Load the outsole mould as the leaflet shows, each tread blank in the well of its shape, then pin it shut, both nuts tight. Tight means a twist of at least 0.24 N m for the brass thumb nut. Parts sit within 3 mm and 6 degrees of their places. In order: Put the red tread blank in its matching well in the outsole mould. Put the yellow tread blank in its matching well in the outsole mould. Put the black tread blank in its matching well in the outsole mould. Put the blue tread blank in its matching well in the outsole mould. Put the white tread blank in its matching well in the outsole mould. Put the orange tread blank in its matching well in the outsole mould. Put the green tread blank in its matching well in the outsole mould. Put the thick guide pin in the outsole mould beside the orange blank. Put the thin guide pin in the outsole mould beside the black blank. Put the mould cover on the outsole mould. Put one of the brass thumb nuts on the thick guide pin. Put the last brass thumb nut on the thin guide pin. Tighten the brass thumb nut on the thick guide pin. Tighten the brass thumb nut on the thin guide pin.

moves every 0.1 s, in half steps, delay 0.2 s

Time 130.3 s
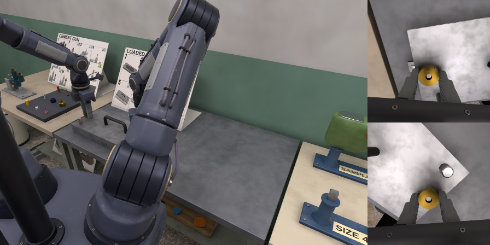C532 R466635434500600500599500517033e502522390 L396635477500600500562500422033e357530427

R500500500500618500500e464486499 L502500498500620498500
R500500500500618500500 L502500498500620500500
R500498500500614500500 L502500498500618500500
R500498500500616498500 L502498498500620500500
R500500500500618498500 L502498498500620500500e475530508
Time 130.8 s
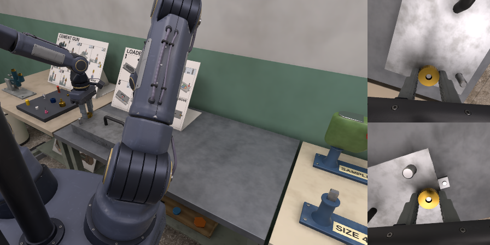C532 R466635434499600500564500423033e493518389 L396635478500600500463500407033e350535429

R500500500500616500500 L502500498500616500500
R500500500500604500500e466494499 L503500496500604500500
R500498500500588500514 L503500496500590500514
R500498500500558500510 L503500496500558500510
R500498500500530500500 L501500496500530500500
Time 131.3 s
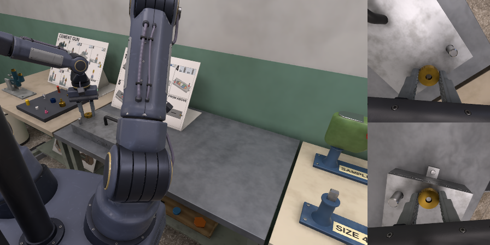C532 R466635434500600500470500405033e482515387 L397635478500600500402500483033e344541430

R500498500500510500500 L501500496500510500500
hold
hold
hold
L500498498
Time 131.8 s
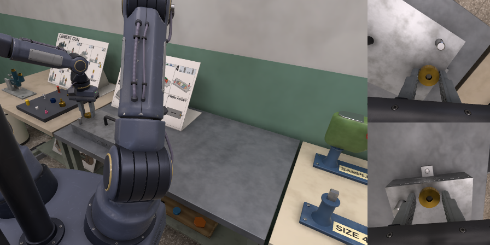C532 R465635434500600500444500417043e479514387 L397635478500600500401500511033e343543431

hold
hold
R500500498500454500500 L500498500500454500500
R500500498500408500500 L502498500500406500500
R502498498500384500500 L502498498500382500500
R502498498500382500500 L503498496500380500500e521482497
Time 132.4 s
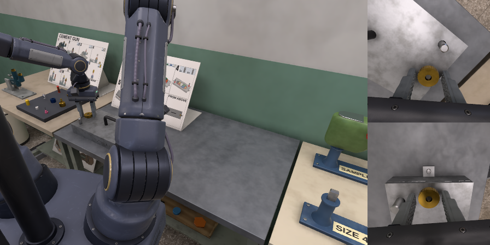C532 R465635434500600500462500407043e480515387 L396635478500600500400500491043e344542430

R501498496500382500500 L500498498500380500500
R500498498500384500500e549514507 L500498498500384500500
R500498498500384500500 L500498498500382500500
R502500498500386502500 L500498498500384500500
R501500496500384502500 L500498498500382500500
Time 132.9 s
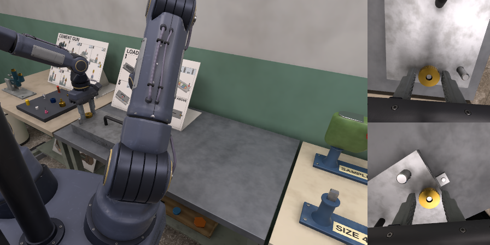C532 R466634434500600500561500421043e491517389 L397635478500600500459500409043e349536429

R501500496500382500500 L501498496500380500500e523486497
R500500498500384500500 L503498496500382500500
R500500498500384500500 L500498498500382500500
R500500498500386500500 L500498500500384500500
R501500496500384500500 L500498498500382500500
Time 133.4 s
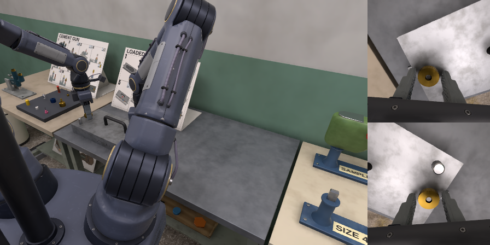C532 R466635434500600500599500512043e501521390 L397635477500600500559500419043e355531428

R500498498500382500500 L500498498500382500500
R500498498500382500500e537528507 L500498498500382500500
R500500498500386500500 L500498498500384500500
R500500498500384500500 L500498498500380500500e527490498
R500498498502386500500 L500498498500384500500
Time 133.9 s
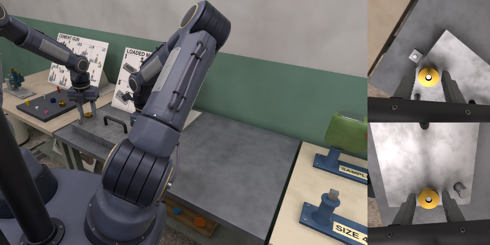C532 R465635434500600500540500592043e509527391 L397635477500600500599500511043e363527426

R498498498502382500500 L500498498500382500500
R500500498500384500500 L500498498500382500500
R500500500500382500500 L500498498500380500500
R500500500500382500500e529534506 L500500498500380500500
R500498498500384500500 L502500498500384500500
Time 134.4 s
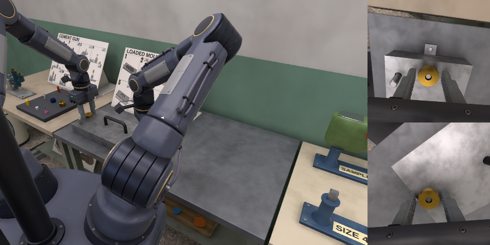C532 R465635434500600500442500582043e516533393 L397635477500600499540501591043e371523425

R502498498500396500500 L500498498500396500500
R500498500500412500460 L500496498502412500460e525496497
R500500500500444500460 L498498498502444500460
R500500498500472500460 L500500498500472500460
R500500498500490500500
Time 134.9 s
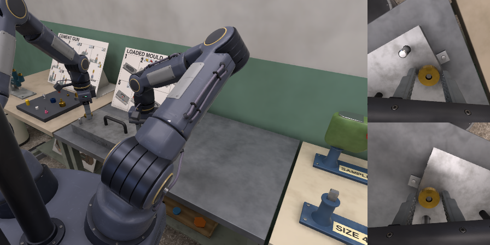C532 R466635434500600500400500505043e522540394 L397635477500600500453500588043e380522423

R500498498500496500467 L500498498
L500498498500500500467
hold
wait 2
R500498498500546500500 L500498498500546500500
R500498498500594500500e486482498 L498498498500594500500
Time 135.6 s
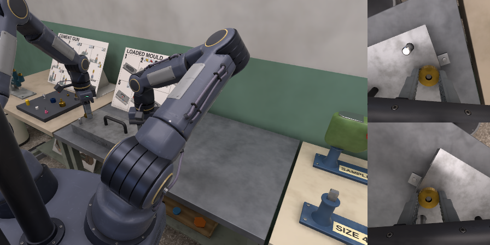C532 R466635434500600500400500497033e523541394 L397635477500600500446500584032e380521423

R500498498500616500500 L498498498500616500500
R498498498500614498500 L498500498500616500500
R498498498500618498500 L498500498500620500500
R498498498500618500500e476478497 L500500498500620500500
R498498500500616500500 L500500498500616498500
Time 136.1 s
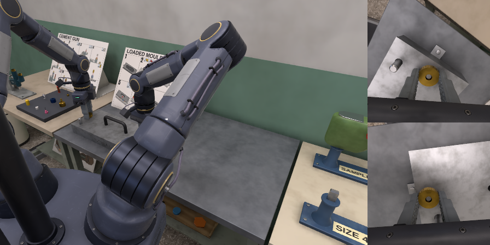C532 R466635434500600500423500564033e519536393 L397635477500600500516500599032e374523425

R498498500500618500500 L500500498500618498500
R496498499500614500500 L500500498500616500500e462516509
R498498500500618500500 L500500498500620500500
R498498502502616500500 L500500498500618500500
R496498501502618500500e470480496 L500500498500620500500
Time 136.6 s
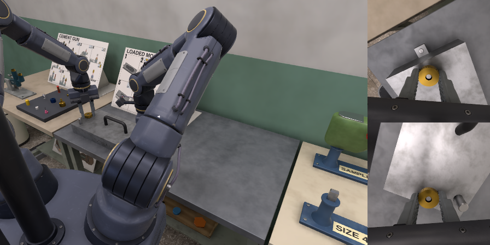C532 R466635434500600500517500599033e512529392 L397635477500600500594500535032e365526426

R496498501502618500500 L502500500500618500500
R496498501502618500500 L502500500500618500500
R498498502502618500500 L502500498500620500500
R497498504502618500500 L504500499500620500500
R500498502502618500500 L504500499500620500500
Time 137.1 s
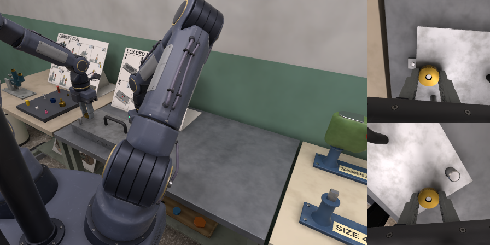C532 R466635434500600499593500537033e504523391 L396635477500600500578500437032e358530427

R500498502502616500500e466484497 L504500499500618500500e470526510
R500498502502618500500 L504500499500620500500
R500498502502616500500 L504498499500618500500
R500498502502616500500 L505498497500618500500
R502496502500616498500 L503498496498618500500
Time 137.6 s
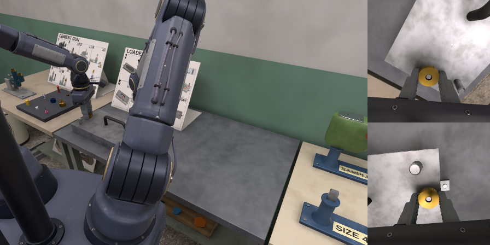C532 R465635434500600499578500438032e495519389 L396635478500600500483500402032e351535429

R502496500500618498500e460490496 L503498496498620500500
R500496500502618500500 L502498498500620500500
R500498500502610500500 L502498498500612500500e479528507
R500498500500592500511 L502498498500594500509
R500498500500560500500 L502500498500560500500
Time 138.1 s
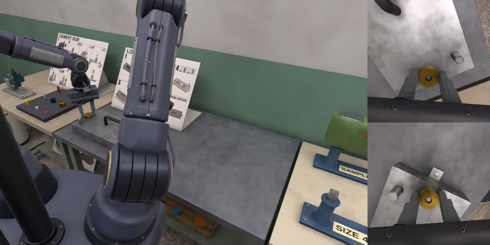C532 R466635434500600500488500401033e485515388 L397635477500600500407500463034e346540430

R502498498500532500500 L502500498500532500500
L500498498500514500500
L500498498
hold
hold
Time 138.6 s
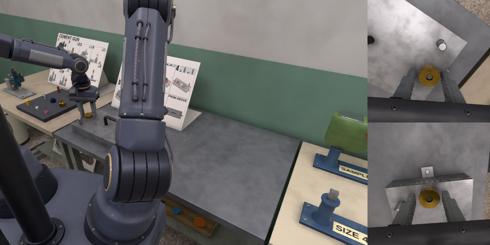C532 R466635434500600500445500417044e479514387 L397635478500600500401500510043e343543431

hold
hold
R500476498 L500476498
R502452498500498500500 L498450498500498500500
R509426493502486500500 L492422501500486500500
R518416488500472500500 L483412504500472500500
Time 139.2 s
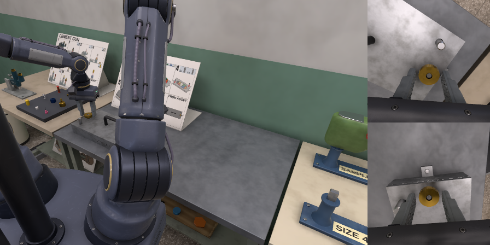C532 R466632434500600500445500417044e479514386 L397632478500600500401500511043e343543430

R526416488500456500500 L477416505500456500500
R532432490500448500500 L473436504500448500500
R527450494500454500500 L475454505500454500500
R521464495500466500500 L481468503500466500500
R510480497498482500500 L490482501500482500500
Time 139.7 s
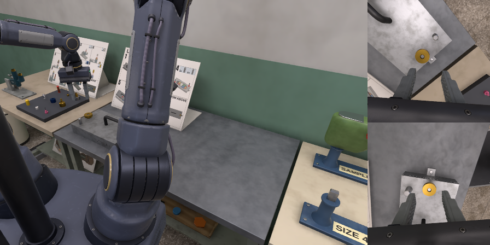C532 R471613432500600501474500403044e488507373 L392614479501600500402501479043e343532423

hold
R500498498500500500500
L500500498
hold
hold
